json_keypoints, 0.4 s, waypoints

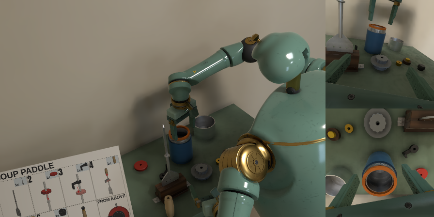R 509 42 160, 1 0 -100, 2 100 0, 84. L 301 148 93, 86 -50 -10, -51 -86 0, 110. Base. Camera -437 948 1223, 61 -53 -59, -71 -70 -10
{"right": {"points": [508.0, 41.9, 280.0, 508.0, -10.0, 160.0, 510.0, 93.9, 160.0]}, "left": {"points": [197.9, 208.6, 104.7, 268.0, 92.1, 93.1, 333.8, 204.2, 93.0]}, "base": [0.0, 0.0, 0.000]}

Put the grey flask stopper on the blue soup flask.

{"right": {"points": [446.9, 54.2, 259.8, 445.4, 5.6, 139.7, 448.4, 103.5, 139.9]}, "left": {"points": [198.4, 208.3, 104.9, 269.1, 92.1, 93.5, 334.3, 204.5, 93.0]}, "base": [0.4, 0.4, 0.000]}
